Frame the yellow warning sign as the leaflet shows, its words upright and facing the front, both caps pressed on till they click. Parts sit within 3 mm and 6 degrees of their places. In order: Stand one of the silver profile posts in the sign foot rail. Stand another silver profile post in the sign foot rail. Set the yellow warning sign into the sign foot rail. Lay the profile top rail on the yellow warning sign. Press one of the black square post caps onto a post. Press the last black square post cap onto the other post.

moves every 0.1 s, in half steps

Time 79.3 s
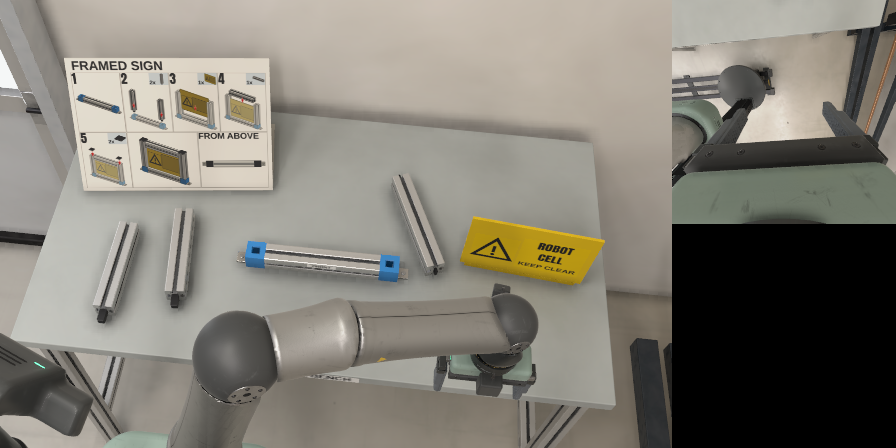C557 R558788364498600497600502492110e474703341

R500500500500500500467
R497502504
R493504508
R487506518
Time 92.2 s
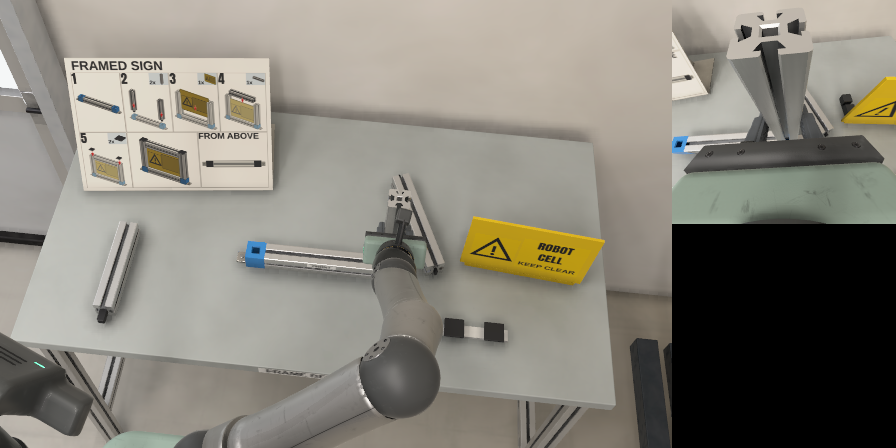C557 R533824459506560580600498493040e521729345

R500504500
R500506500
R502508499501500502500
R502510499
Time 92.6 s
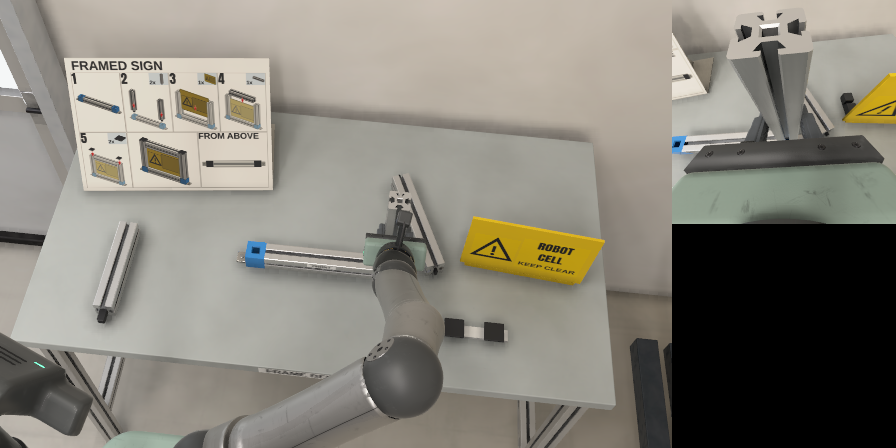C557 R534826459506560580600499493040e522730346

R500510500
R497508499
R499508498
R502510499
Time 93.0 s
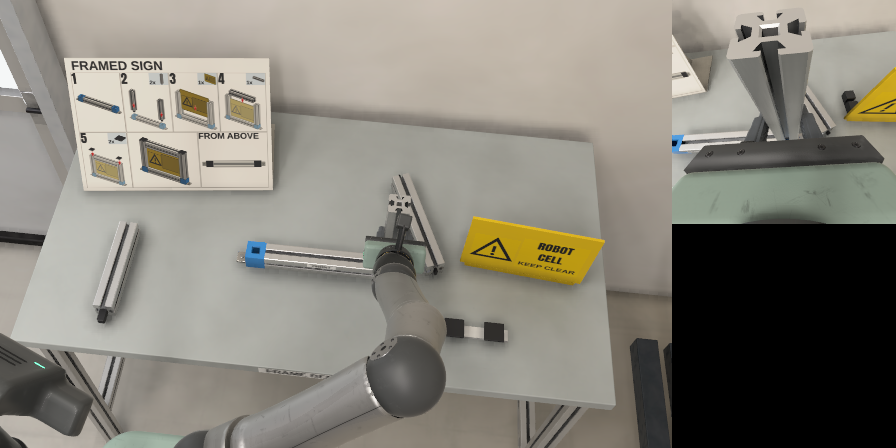C557 R534828459506560580600499493040e524731346

R500510500
R500510500
R500508500
R500508500
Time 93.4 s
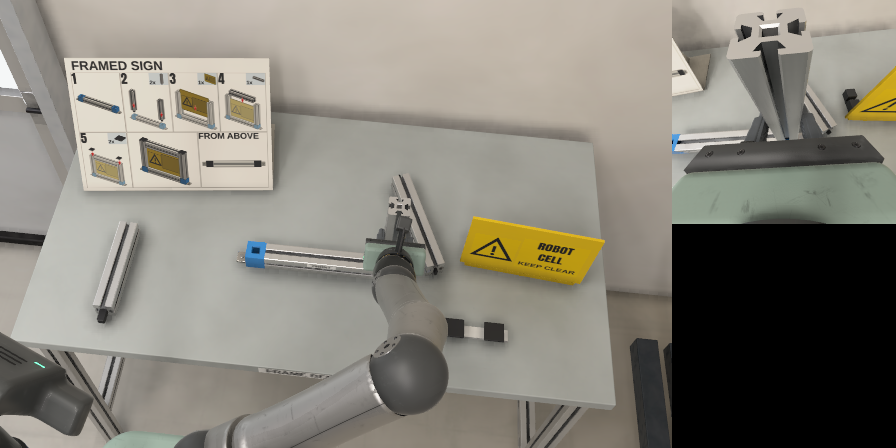C557 R534830459506560580600499493040e525732348

R500510500
R500510500
R500508500
R499508498
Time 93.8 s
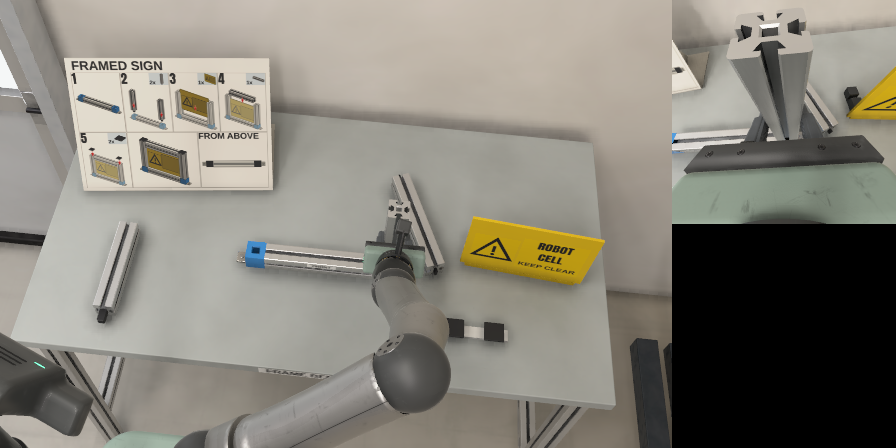C557 R534833459506560580600499493040e526734349

R499508498
R499506498
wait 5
R500502500
hold
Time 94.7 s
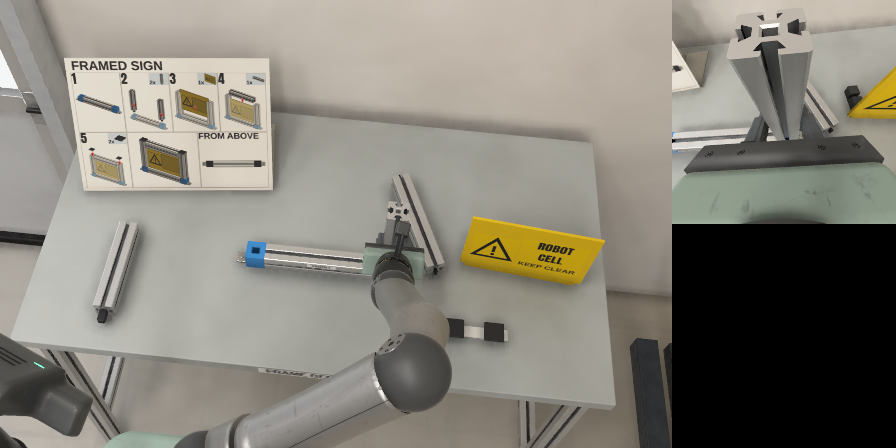C557 R534834459506560580600499493040e526734349

hold
hold
hold
hold
R500504500
R500506500
R500508500
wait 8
R500506500500500500537
R500502500
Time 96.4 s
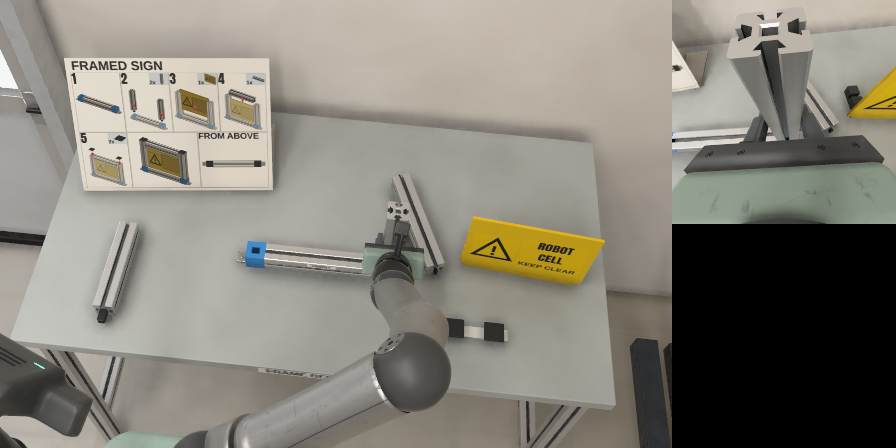C557 R534834459506560580600499493057e526734349

hold
R498496501
R500496496
R500494487
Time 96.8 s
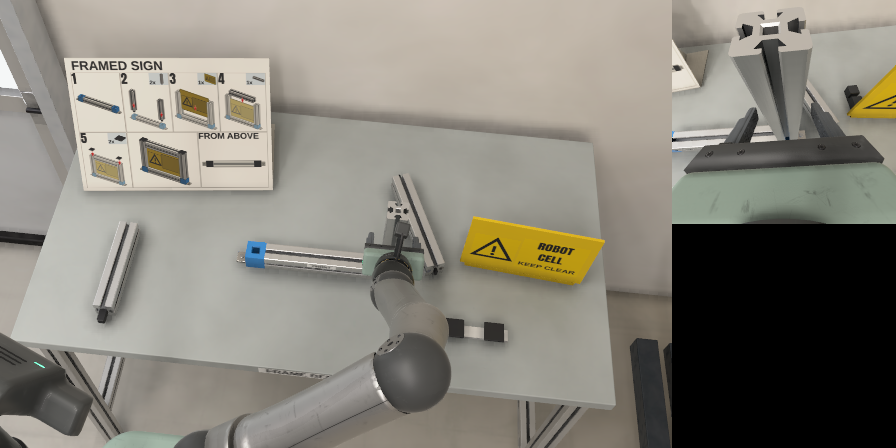C557 R534833458506560580600499493077e526734349

R498488474
R495482464
R495478453
R493474445
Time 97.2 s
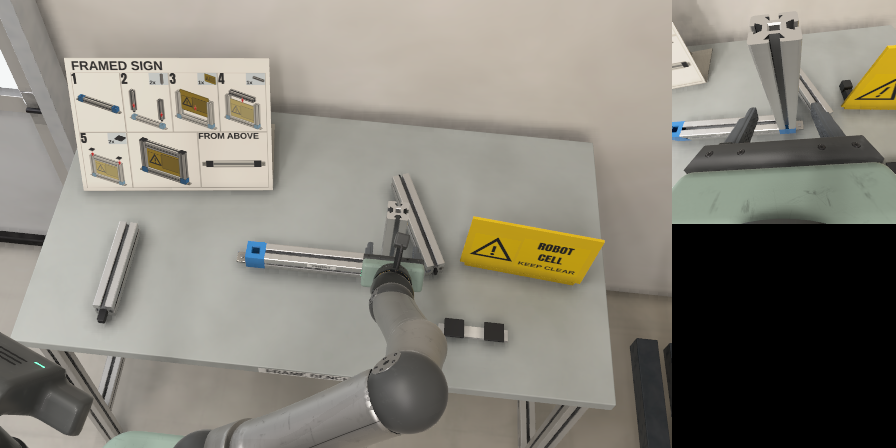C557 R533829449507560580600499493077e524731341

R493474449
R496480459
R498488471
R500492482
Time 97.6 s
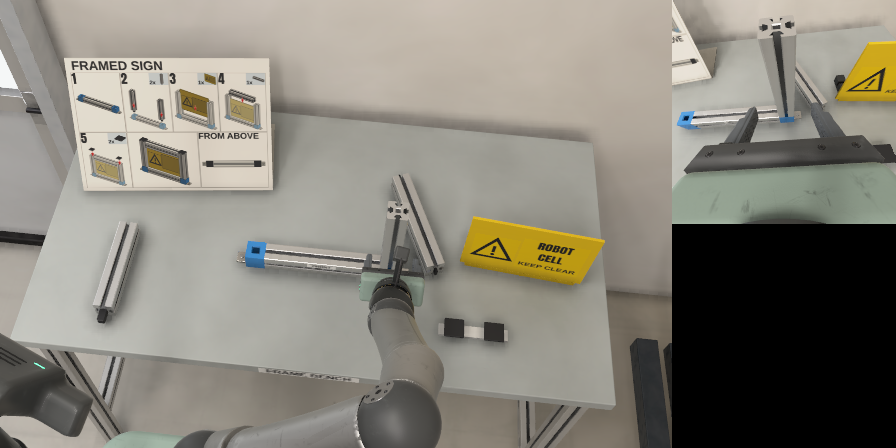C557 R532825441507560580600499493077e521727330

hold
hold
hold
R496500500498500501500
R487502500
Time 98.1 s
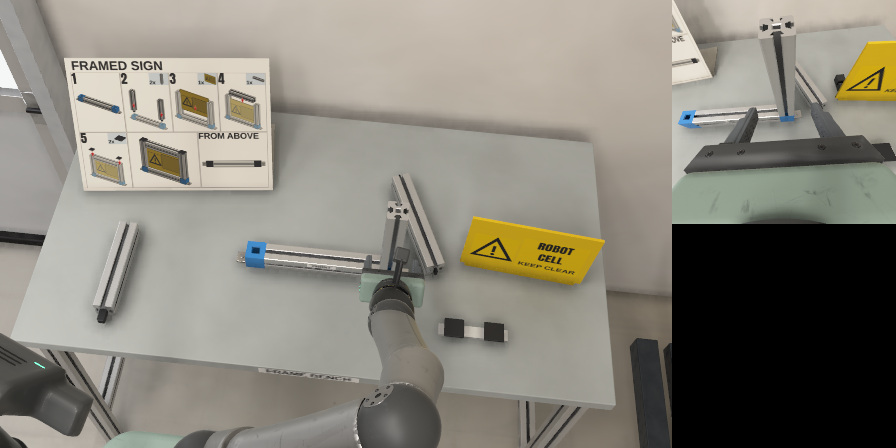C557 R531825440506560580600499493077e520727329

R475500504496500500500
R465500507491500500500
R452500507489500501500
R439498510488500502500
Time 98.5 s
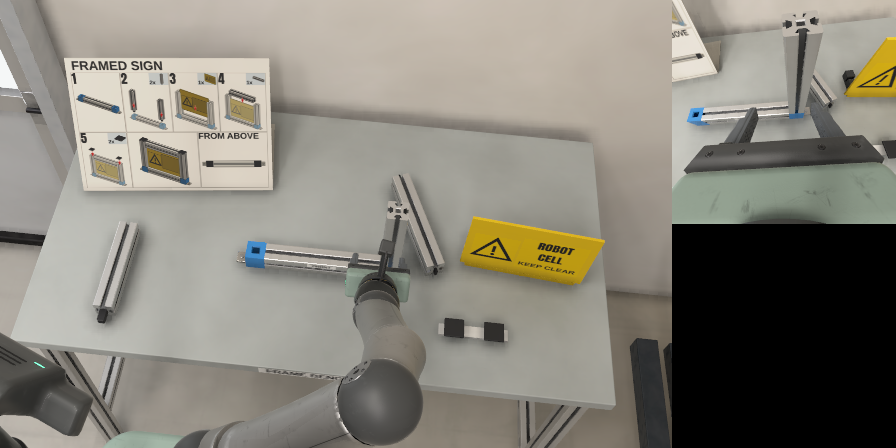C557 R524825442506564576600499493077e513721336

R429498511483500502500
R420500511480500501500
R416500513480500501500
R415502516480500501500
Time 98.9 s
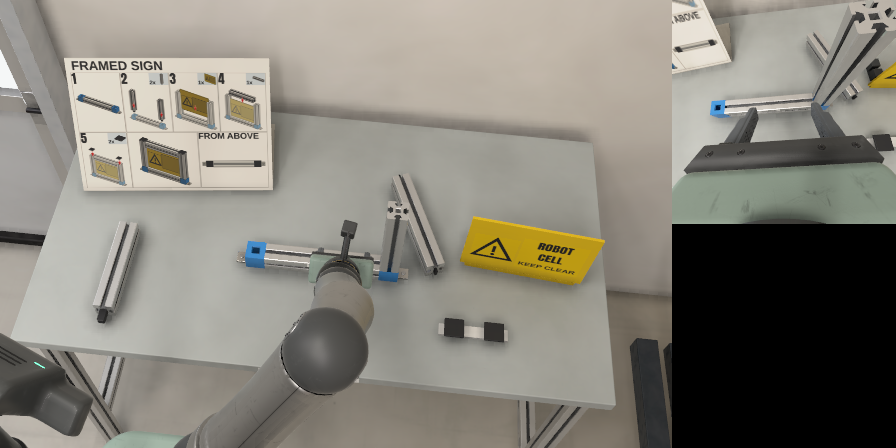C557 R506825444505574567600500493077e496711348

R425504513479500502500
R436504511480500501500
R443506512481500503500
R446508513481500503500
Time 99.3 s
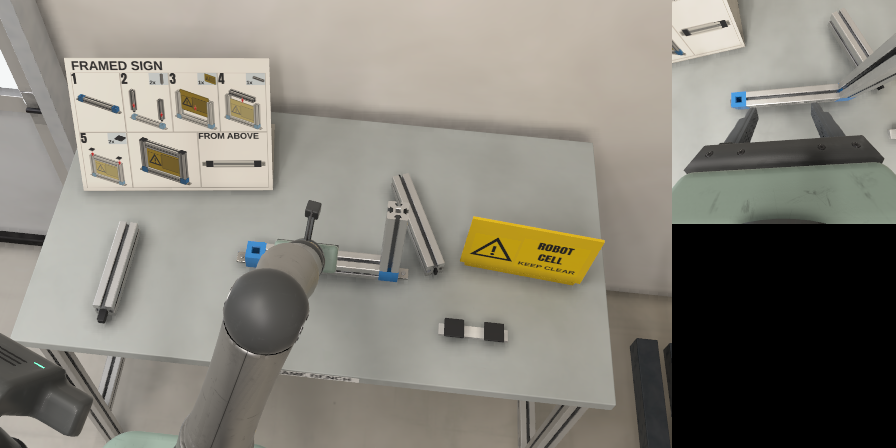C557 R491826447504584555600500493077e480707358

R449508511483500502500
R448508512482500500500
R440510514476500502500e453504534
R425510517472500503500e463508540
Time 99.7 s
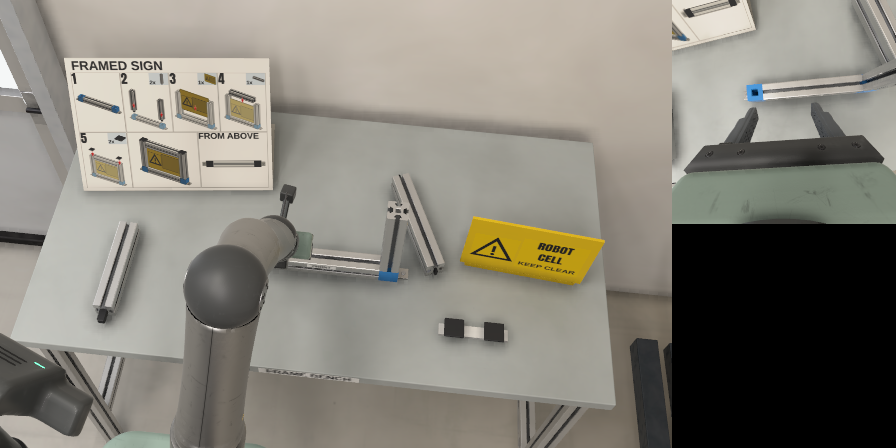C557 R479828450502591541600501493077e468707365

R421512517470500503500e466512547
R416514520470500503500e471518552
R417514519470500503500e476524553
R417512519471500504500e480528556
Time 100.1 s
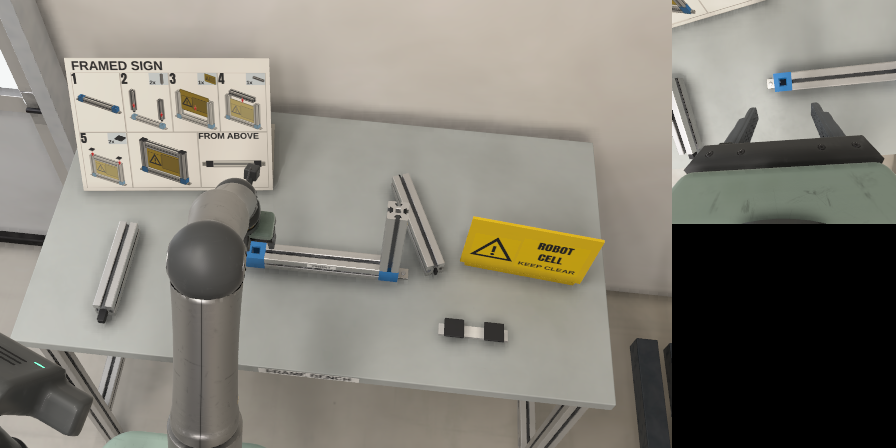C557 R461830454500598519600501492077e461711376

R417512519469500505500
R418510521469500505500
R418510521471500504500
R417512519470500503500
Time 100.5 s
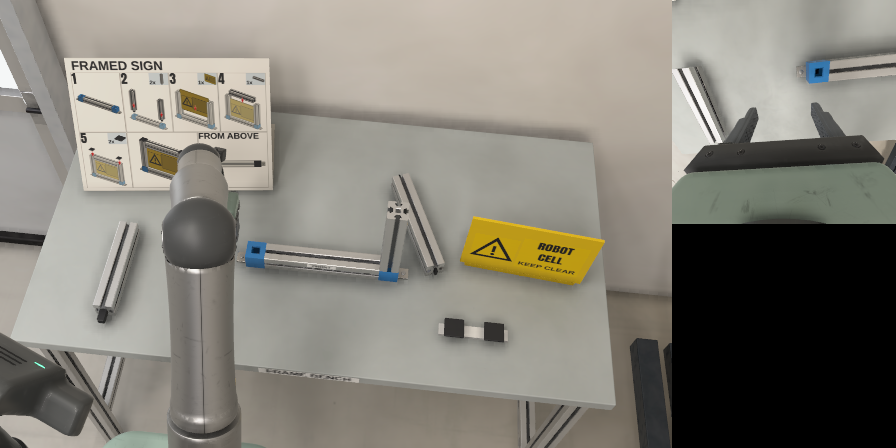C557 R443832459497600495600503491077e457719390

R417512519470500503500
R417512519471500504500
R419510518471500504500
R419510518471500504500
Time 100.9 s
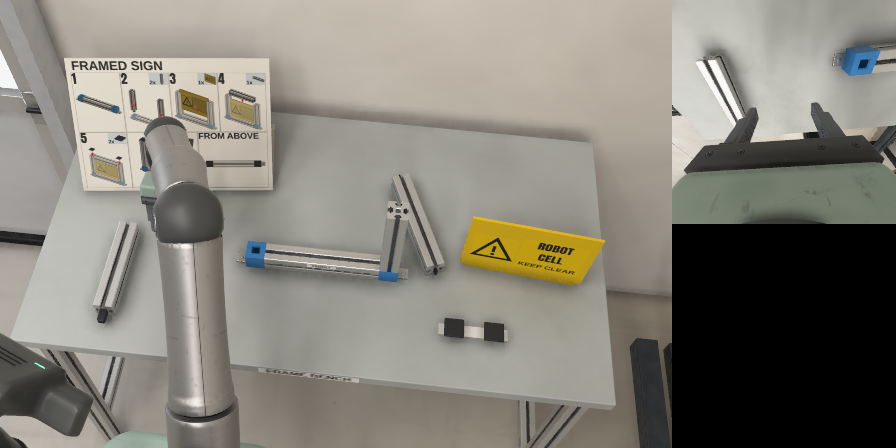C557 R424835463495596472599503490077e450732405

R418508521471500504500
R418508521469500505500
R419512518471500504500
R422516512474500502500
